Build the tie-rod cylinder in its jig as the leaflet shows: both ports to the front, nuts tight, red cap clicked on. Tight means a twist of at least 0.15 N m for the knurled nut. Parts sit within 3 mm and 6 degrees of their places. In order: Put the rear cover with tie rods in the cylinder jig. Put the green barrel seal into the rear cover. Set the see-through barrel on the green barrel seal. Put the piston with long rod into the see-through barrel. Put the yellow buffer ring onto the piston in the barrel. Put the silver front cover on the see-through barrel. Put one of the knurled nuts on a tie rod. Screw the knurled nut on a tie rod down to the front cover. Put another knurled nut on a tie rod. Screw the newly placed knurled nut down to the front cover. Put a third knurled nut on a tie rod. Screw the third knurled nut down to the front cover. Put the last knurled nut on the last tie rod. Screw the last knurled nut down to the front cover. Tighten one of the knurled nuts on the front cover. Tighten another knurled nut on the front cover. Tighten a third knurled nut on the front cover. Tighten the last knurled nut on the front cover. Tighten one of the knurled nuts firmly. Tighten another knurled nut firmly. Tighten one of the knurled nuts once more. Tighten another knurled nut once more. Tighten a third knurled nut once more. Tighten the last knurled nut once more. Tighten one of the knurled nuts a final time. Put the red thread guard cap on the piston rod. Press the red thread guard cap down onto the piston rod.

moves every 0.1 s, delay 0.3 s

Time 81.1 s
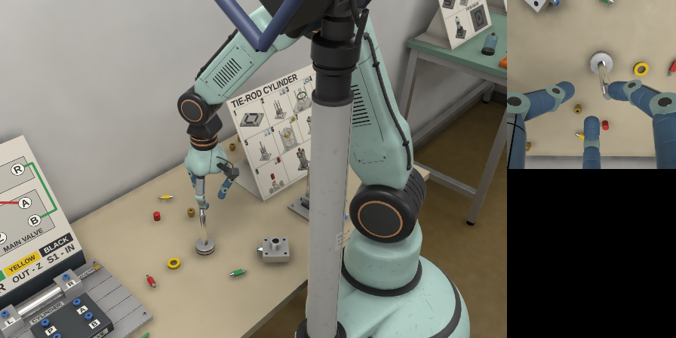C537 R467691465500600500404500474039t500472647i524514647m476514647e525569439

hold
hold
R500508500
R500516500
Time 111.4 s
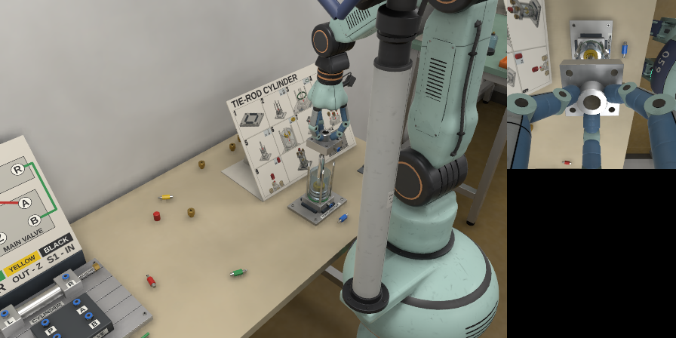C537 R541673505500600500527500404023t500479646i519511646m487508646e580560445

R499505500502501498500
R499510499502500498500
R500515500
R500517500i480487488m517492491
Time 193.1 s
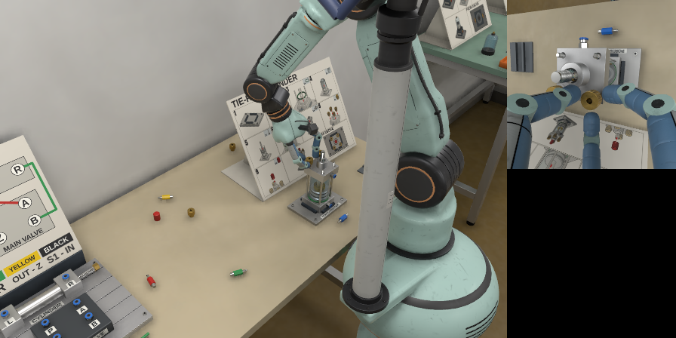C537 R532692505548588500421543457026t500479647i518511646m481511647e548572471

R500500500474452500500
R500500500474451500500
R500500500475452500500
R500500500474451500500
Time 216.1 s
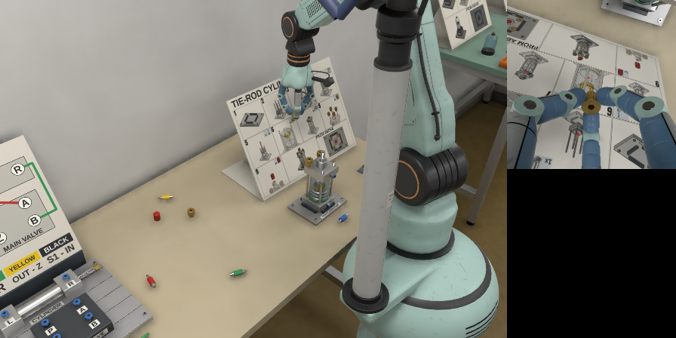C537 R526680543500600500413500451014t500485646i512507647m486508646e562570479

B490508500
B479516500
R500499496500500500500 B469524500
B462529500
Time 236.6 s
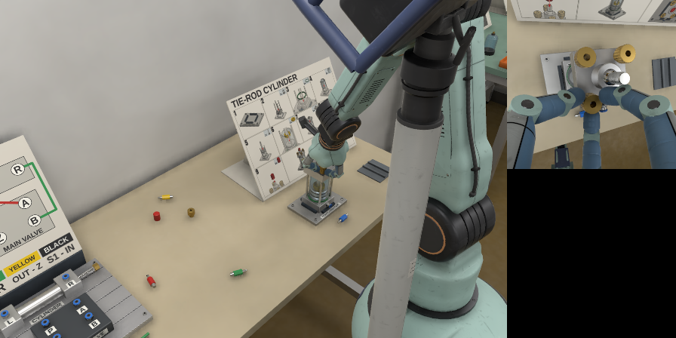C537 R541693497501588548598491516017t500484646i515509646m486508646e567564428

R500500501500548526500
R499500501500548526500
R499500501500549527500t500504498i495499498m503495498
R499500501500548526500
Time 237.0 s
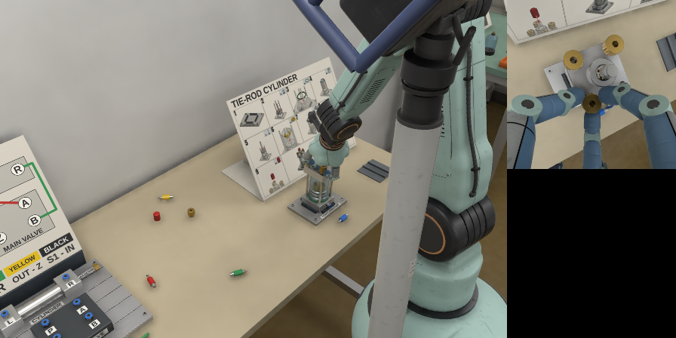C537 R541693496500588548595514473017t500483646i515508646m486509646e567564428

R500500501500548526500i496500499m502493499
R500500501501548526500
R501500500501548526500i493499498m501497499
R501501500500549526500
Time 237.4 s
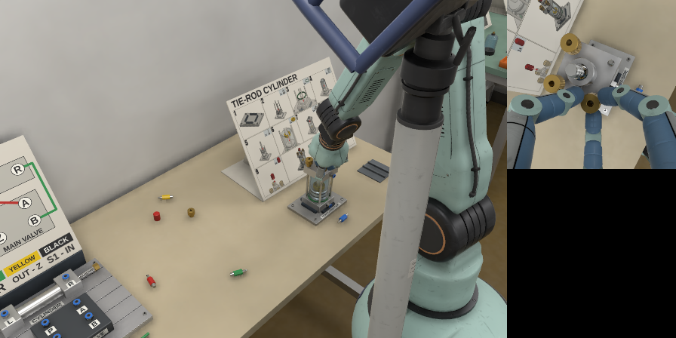C537 R541693497500588547541543420017t500483646i515508646m487509646e567564428

R501501500500549526500m503500498
R500501500500548526500
R499501500500548527500
R499501500500549527500i494502499m505498498
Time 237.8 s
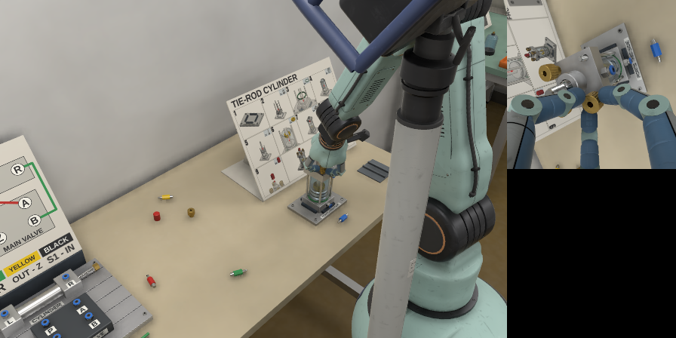C537 R541693497501588548461544419016t500484646i515508646m485506646e567564428

R499500501500549527500
R499500501500549527500i494504499m507496497
R499500501500548526500m507495496
R499500501500547526500
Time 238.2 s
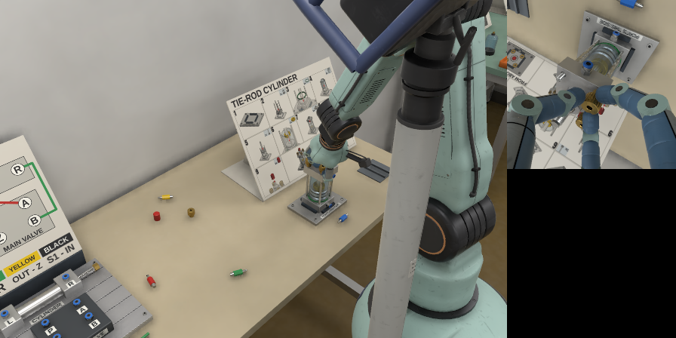C537 R541693496501588548403512479017t500485645i515505645m484509647e567564428

R500500501501548526500
R500500501501549527500m504495497
R500501500500549527500i498498499m500492498
R500502500499549527500
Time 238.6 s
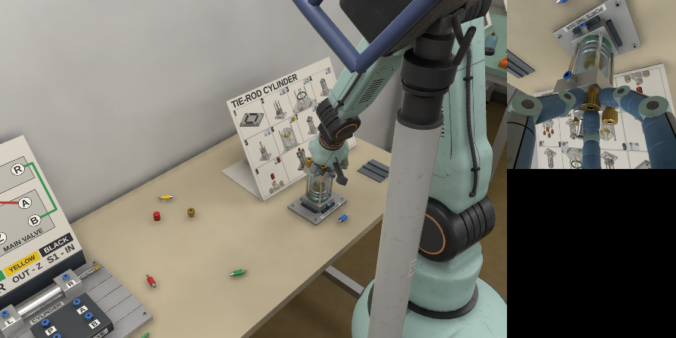C537 R541693496500588548411478540016t500484646i512510646m487510646e567564428

R500501501500548526500i498496498
R499501501500548527500
R499501501500548527500i495495497m504498498
R499501501500548526500m504501499
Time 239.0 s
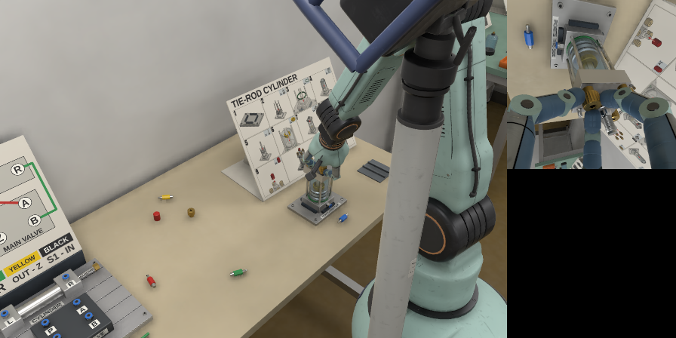C537 R541693496501588548474454585017t500484645i513511646m486508646e567564428

R499500502500548526500
R499499501501541522500t500501500i496497499m502501500
R500498500501522512500t500501500i499501500m500498500
R500498499500499500500t500499499i502503500m498498499
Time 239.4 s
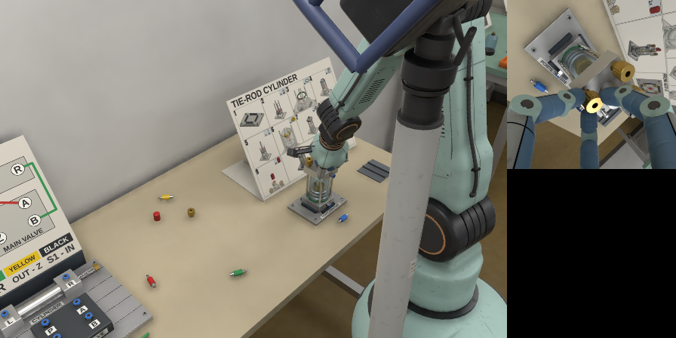C537 R541693496500588547553460574016t500484645i515510646m486506645e567564428

R500499499500474486500t500498499i503504500m497499499
R500500500500458477500
R500500500500452474500m499500500
R500500500500452474500t500498501i501500500m499502501
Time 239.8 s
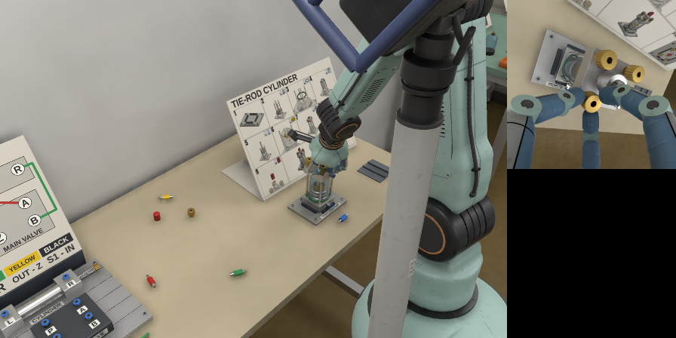C537 R541692496500588548571466562018t500483645i515510646m484506645e567564427

R500500500500452474500t500498501m499503501
R500500500500452474500t500498501m499503501
R500500500500452474500i501499500m499502501
R500500500500452473500t500499501m499502501
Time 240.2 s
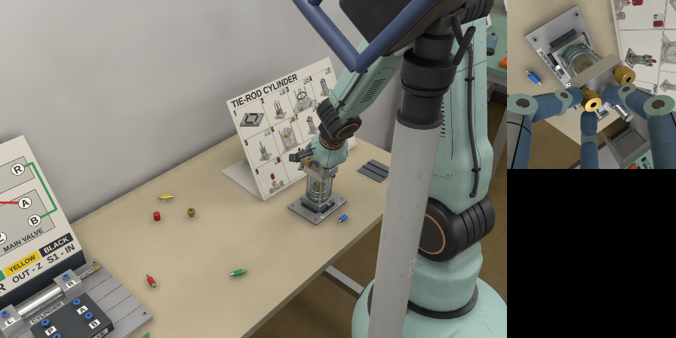C537 R541692496500588548487452587024t500481646i518512647m483508645e567564427

R500500500500452473500
R500500500500452474500
R500500500499452474500
R500501501499452473500
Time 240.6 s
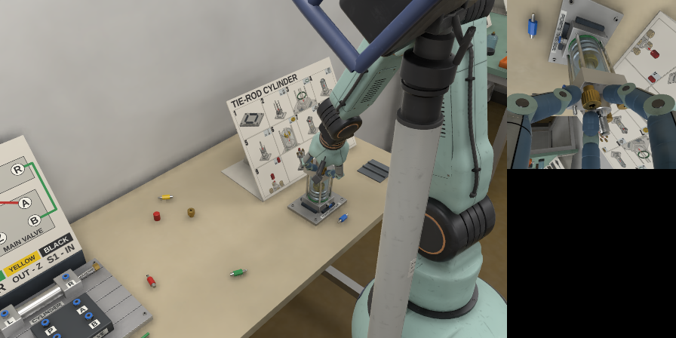C537 R541692496500588548425469558026t500479647i519511647m482510646e567564427

R500501501500452473500
R500500500500451473500
R500500499500451474500
R500500500500451474500
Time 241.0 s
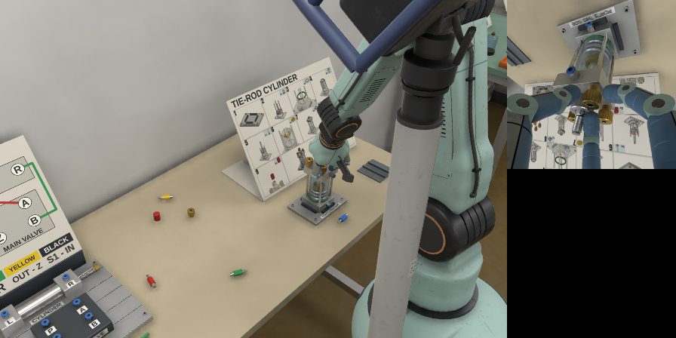C537 R541692496500588548402510482026t500479647i519511647m482510646e567564428

R500500500500452474500
R500500500500451473500
R500499500500451473500
R500500500500451474500
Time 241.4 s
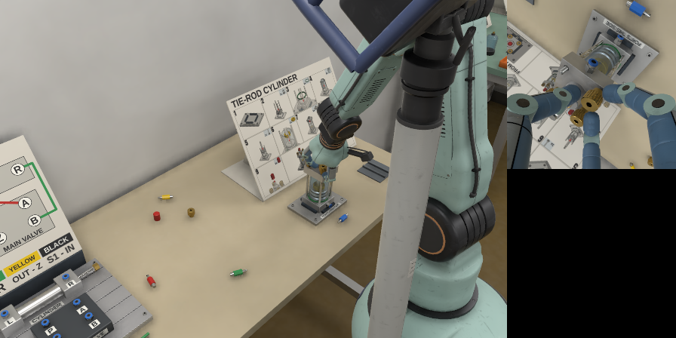C537 R541692496500588548440538430026t500479647i519511647m482510646e567564427

R500500500500452474500
R500500500500451473500
R500500500500452474500
R500500500500452474500
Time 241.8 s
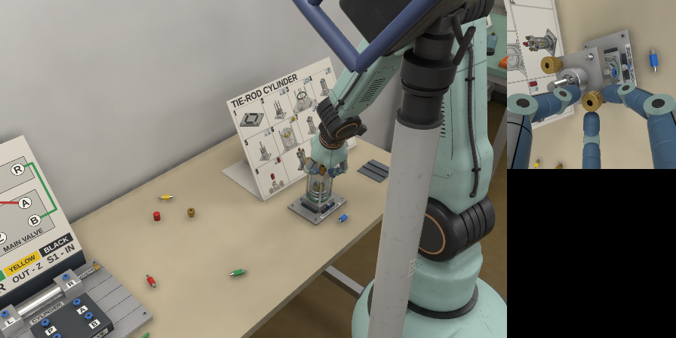C537 R541692496500588548519547414026t500479647i519511647m482510646e567564427

R500500500500452474500
R500500500500452474500
R500500500500451474500
R500500500500459478500t500506500i496498500m504498500
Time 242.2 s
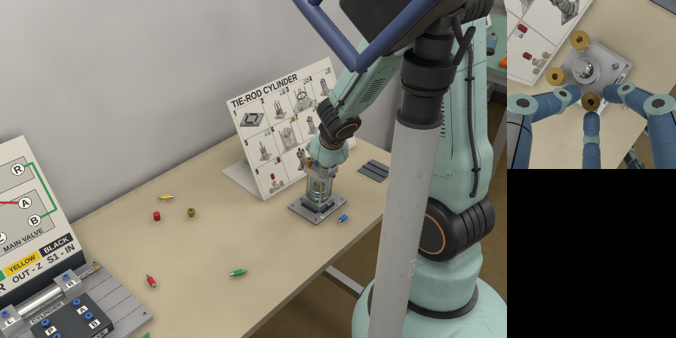C537 R541692496500588548585525454026t500479647i519511647m482510646e567564428

R500502501500477488500
R500503502t500505500i496498500m504497500
Rt500501499i499499499m501499499
Rt500504498i496497498m505497498
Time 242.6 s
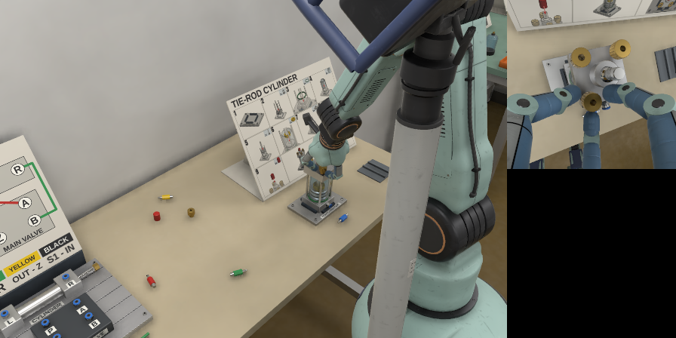C537 R541693496500588548599492515022t500482647i517510647m483510647e567564428

Rt500505497i495497497m506497497
hold
R500500500500508504500t500505498i495497498
R500500500500526514500
R500500501500542522500
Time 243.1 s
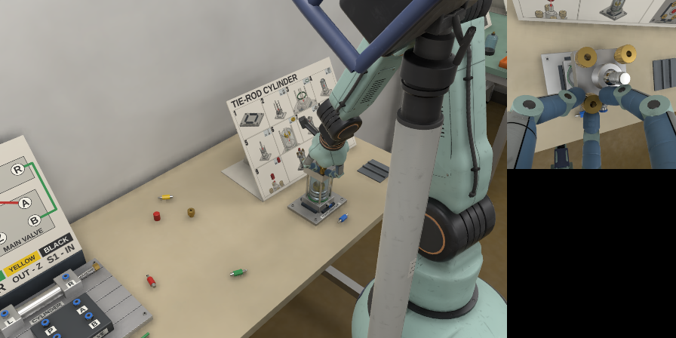C537 R541693496500588548598491517017t500484646i515509646m486508646e567564428

R500500501500548526500
R500500501500548526500i494499498m503495498
R500500501500548526500
R500500501500549527500
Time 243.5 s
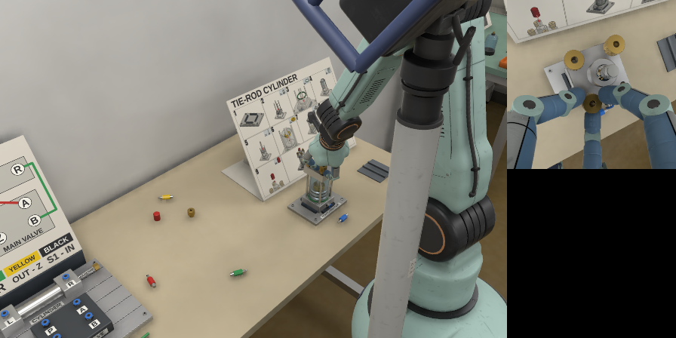C537 R541693496500588548595514473017t500484646i515507646m487510646e567564428

R500500500501549526500
R500500500501549526500i497499499m502494498
R500500500500549527500i493500498m501496499
R501500500500549527500t500503499i490501497m503500499
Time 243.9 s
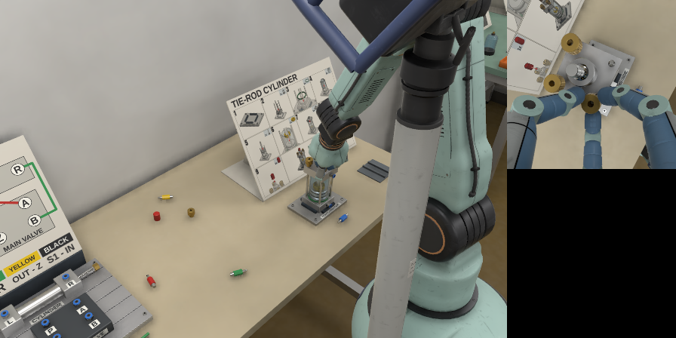C537 R541693497500588547543543420016t500484647i515508646m487509646e567564429

R501501500500549526500
R501502500500548526500m506501498
R500502500500548526500
R499502500500548527500
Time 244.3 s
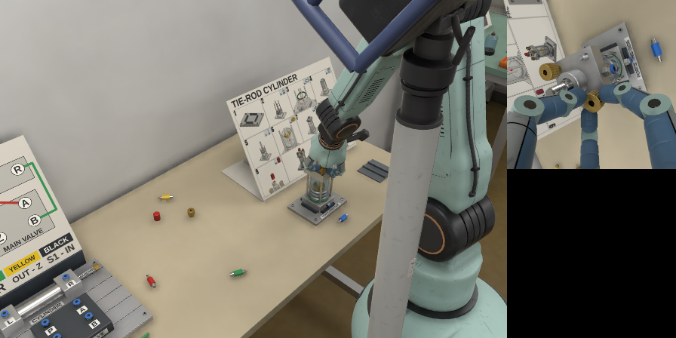C537 R541693497500588548452542423016t500485646i516508646m486506646e567564428

R499501500500549527500i494502499
R499501500500548526500
R499500501500549527500m507496496
R499500501500547526500
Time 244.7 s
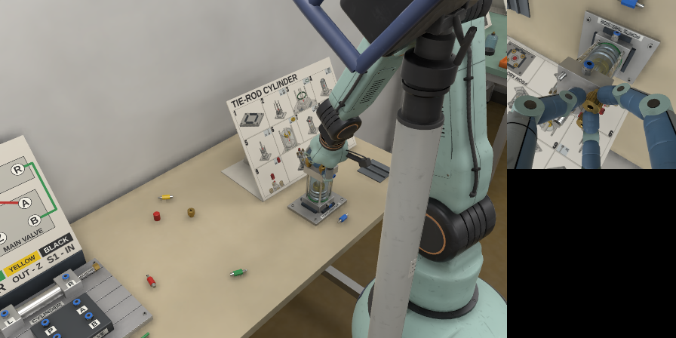C537 R541693496500588548403513478016t500485646i515506645m485509647e567564428

R499500501500548527500i495501499m506493496
R499500501500549527500
R500501501500549527500
R499502501500549527500
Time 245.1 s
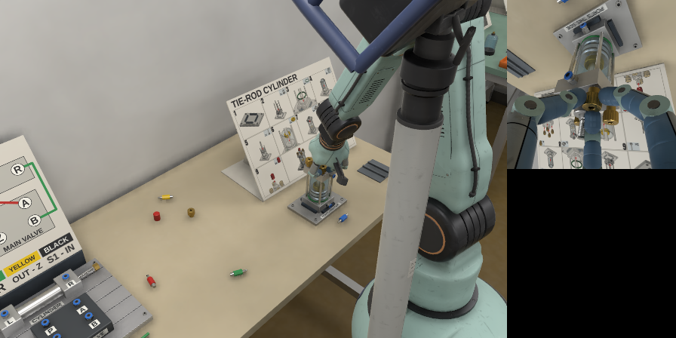C537 R541693496500588548410479539016t500485646i514509646m488511646e567564428

R499502500500548526500
R499502501500548527500i497497498m502493498
R499502501500548527500
R499501502500548526500
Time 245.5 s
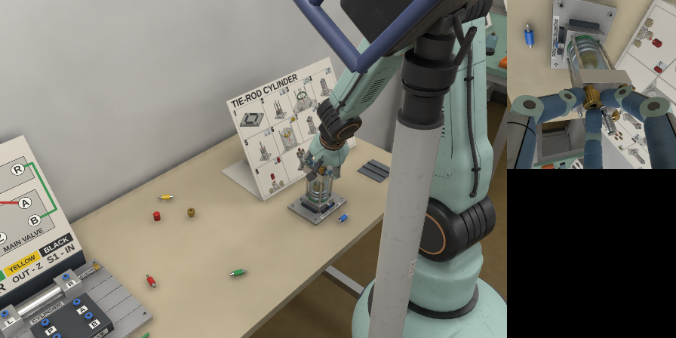C537 R541693496501588548483453587016t500484646i514512646m488510645e567564428

R499501502500548526500i496496498m505494497
R499500501500541522500t500503499i497498499m503498498
R500498500500522512500t500501500i499500500m501501500
R499498500500499500500t500498500i501502500m498502501
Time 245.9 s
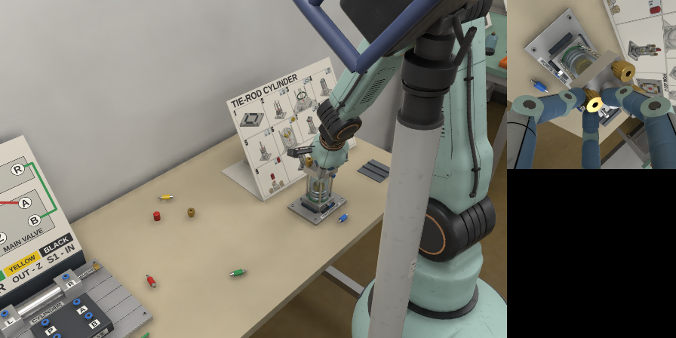C537 R541693496500588548553459575016t500484646i515511646m487506645e567564428

R500499500500475487500t500496500i503504500m497503501
R500499500500458478500m497502500
R500500500500452474500t500497500i502501500
R500500500500452473500i501499500m499501500
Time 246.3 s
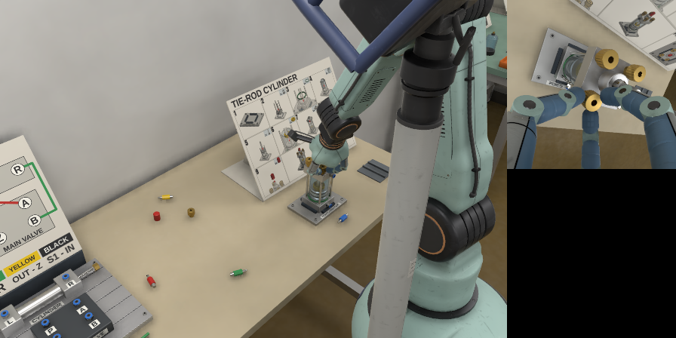C537 R541693496500588547570466563019t500483647i515511646m485507645e567564428

R500500500500452474500t500499500i501498500m499501501
R500500500500452474500t500499500m499502501
R500500500500452474500m499501501
R500500500500451473500i500499500
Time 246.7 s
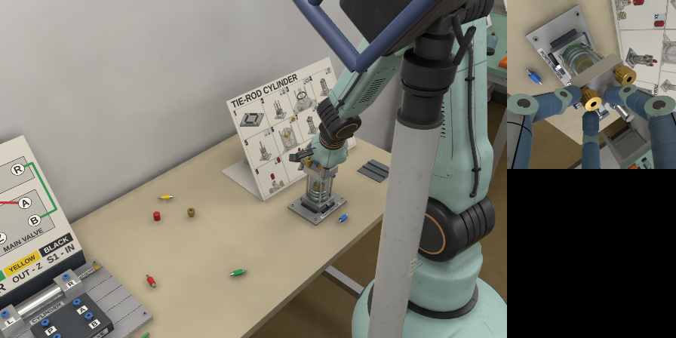C537 R541692496500588548497452588025t500479647i518513647m483509645e567564427

R500500500500451474500
R500500500500452474500
R500500500500452474500m500502500
R499501501500451473500
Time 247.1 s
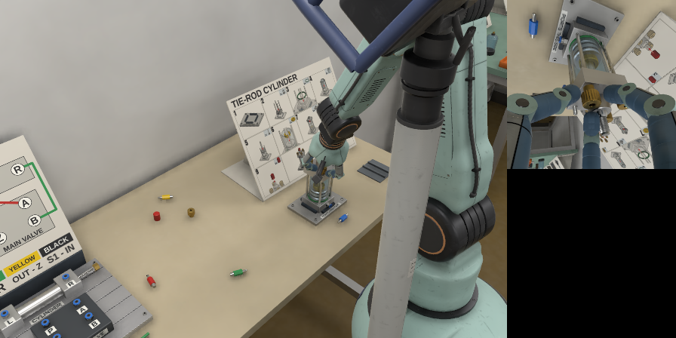C537 R541692496500588548418473550026t500479647i519511647m482509647e567564427

R500501501500453474500
R500500500500452473500
R500500499500452473500
R500500500500451473500
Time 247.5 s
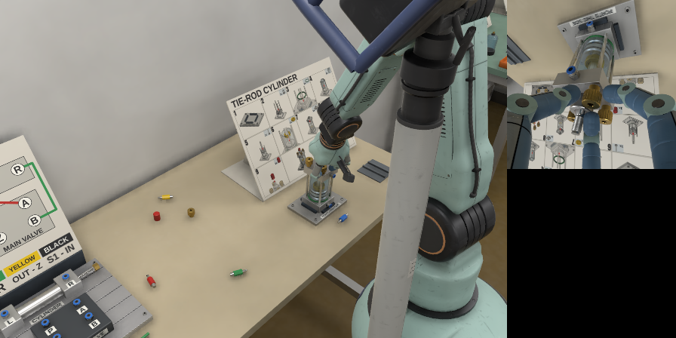C537 R541692496500588548401505490027t500479647i519511647m482511647e567564427

R500500500500452474500
R500500500500452474500
R500500500500451474500
R500500500500451473500
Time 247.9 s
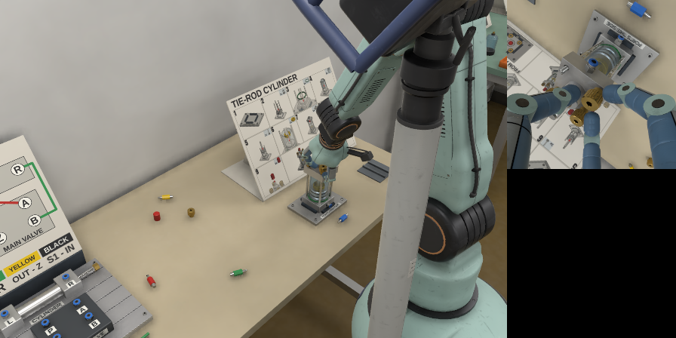C537 R541692496500588548449541424027t500479647i519511647m482511647e567564427

R500500500500452473500
R499500500500453474500
R500500500500451474500
R500500500500451473500
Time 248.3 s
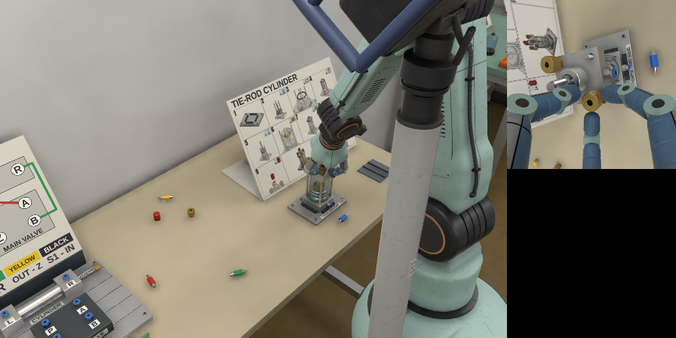C537 R541692496500588548520547414027t500479647i519511647m482511647e567564428

R500500500500452474500
R500500500499451474500
R500499500500452474500
R500500501500459477500t500505500i496497500m504497500
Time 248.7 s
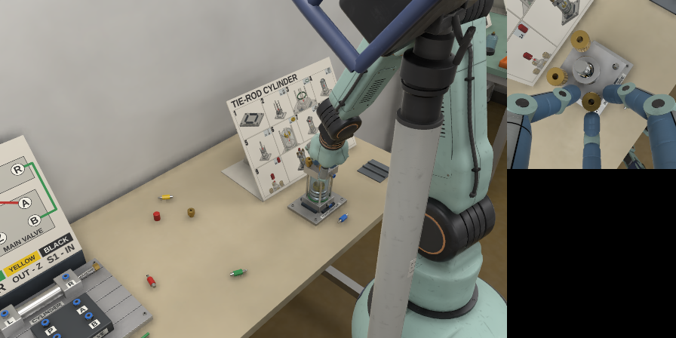C537 R541692496501588548586524455027t500479647i519511647m482511647e567564428

R500502501500478488500
R500503502500493497500t500505500i496497500m504497500
R500502501t500502499i498499499m502499499
Rt500504498i495497497m506497497
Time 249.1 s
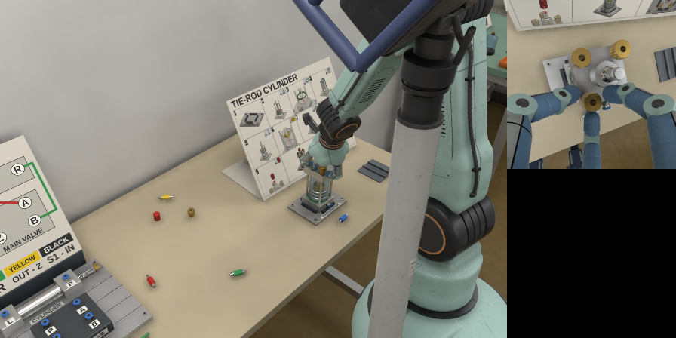C537 R541693496500588548598491516020t500482647i516509647m484509647e567564428

Ri494497497
Rt500503499i495498498m504497498
R500500500500508504500t500504498i493497497m506496497
R500500500500526514500
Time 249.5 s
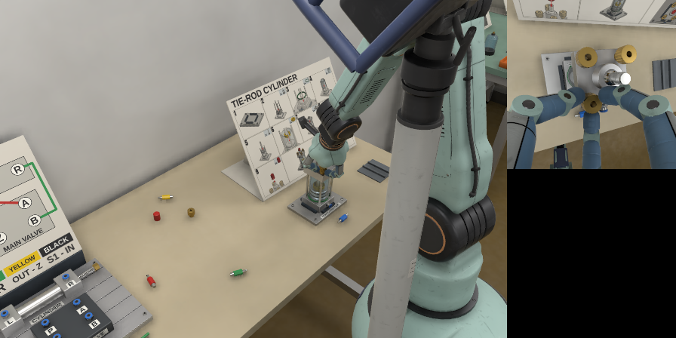C537 R541693497500588548598491517017t500484646i515508646m485509646e567564428

R500501500500541522500i494498498m505497498
R500500500500548526500t500502499m504497498
R499500501500549527500t500504498m504496498
R499500501500549527500i492498497m504495498
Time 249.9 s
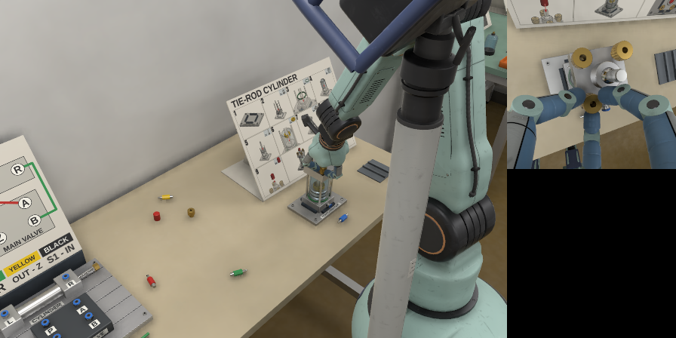C537 R541693497500588548600504492017t500484646i515507646m486509646e567564428

R500500501500548526500t500505498
R500500501500549526500m503494498
R500500500500549526500
R500500500501549526500
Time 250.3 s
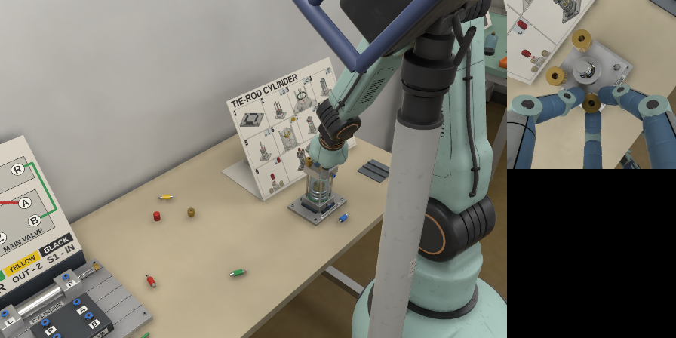C537 R541693497500588547561538430017t500483646i514507646m487510646e567564428

R501501501500549526500
R500501500500549527500
R500501500500549527500
R500501501500549527500i493500498m506498498
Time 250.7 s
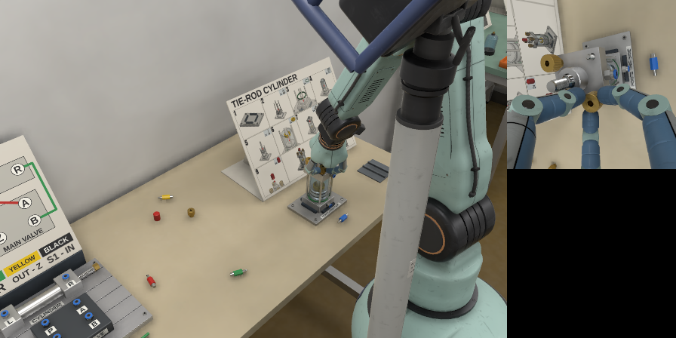C537 R541693497501588548483547414015t500484646i514507645m486506646e567564428

R499501501500549526500
R499501501500548526500i494501499m507496497
R499501501500548527500i494502499m507494496
R499501501500549527500
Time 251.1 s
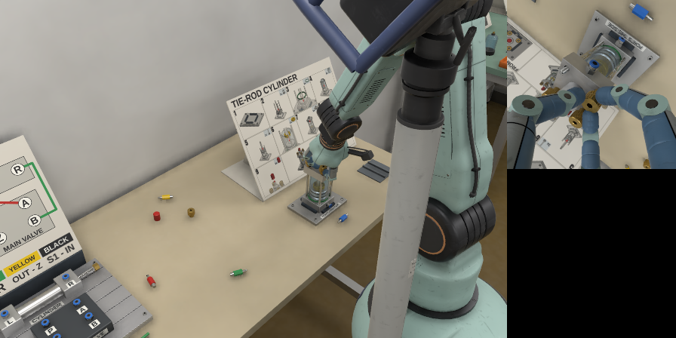C537 R541693496501588548410522461016t500484646i514506645m485509647e567564428

R499501502500549526500
R500501502500548526500
R500501501500548526500
R500501501500548526500
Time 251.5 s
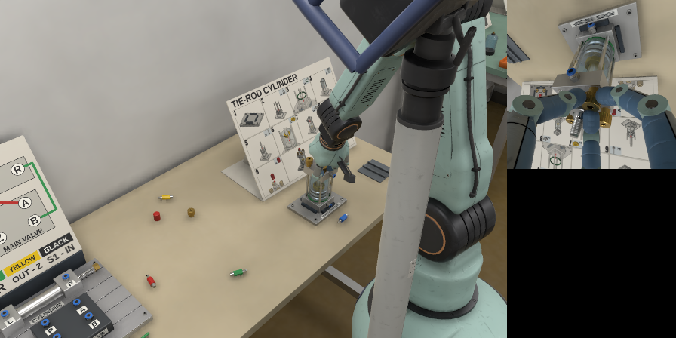C537 R541693496500588547404488523016t500485645i514506645m485508647e567564428

R499502501500548526500i494498498m504494497
R499502501500549527500
R499501502500549527500
R500501502500549527500t500503499i493497496
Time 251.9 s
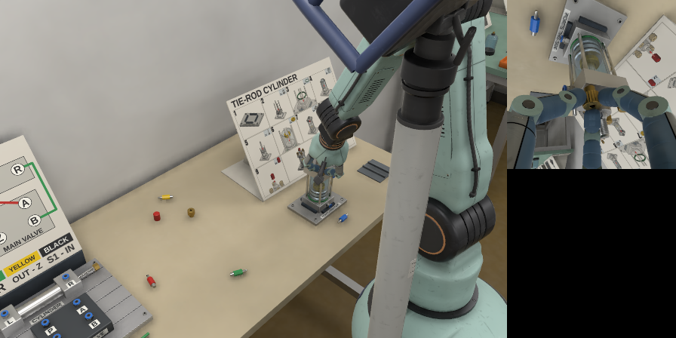C537 R541693496500588548453458578015t500485645i514509646m487509646e567564428

R500501502501548526500
R500501501501548526500
R500501501500541522500
R500500501500523513500i493495497m504497498
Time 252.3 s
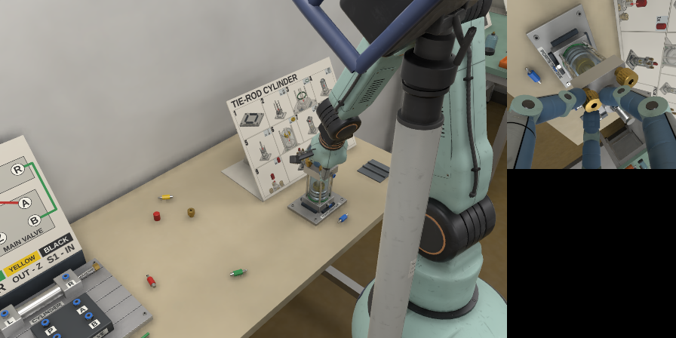C537 R541693496500588547534455583016t500485645i514509647m486507646e567564428

hold
hold
R500500500i494497497m503498499
R500498499t500502500i498499499m501499500
